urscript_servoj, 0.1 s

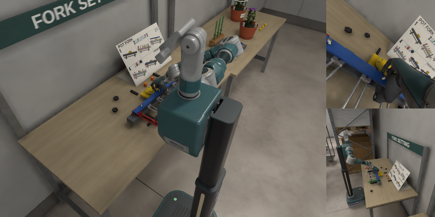R joints 72 92 -106 119 34 -35 63, 416 -373 72, 0 1 -100, 100 -8 0, 25, tips 16 19 107, 17 74 108, 6 45 64, -10 42 57, -22 41 52. Torso joints 780. Base. Camera -218 601 1074, 38 -61 -70, -85 -53 0
servoj([1.2505, 1.6056, -1.8477, 2.0769, 0.5992, -0.6062, 1.1049])
rq_move(189)
set_thumb([0.016, 0.019, 0.107])
set_index([0.017, 0.074, 0.108])
set_middle([0.006, 0.045, 0.064])
set_ring([-0.010, 0.042, 0.057])
set_little([-0.022, 0.041, 0.052])
set_torso([0.780])
set_base([0.000, 0.000, 0.0000])

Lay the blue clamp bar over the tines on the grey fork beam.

rq_move(183)
set_thumb([0.016, 0.017, 0.107])
set_index([0.017, 0.077, 0.108])
set_middle([0.006, 0.043, 0.070])
set_ring([-0.010, 0.041, 0.063])
set_little([-0.021, 0.039, 0.056])
set_base([0.000, 0.000, -0.0005])
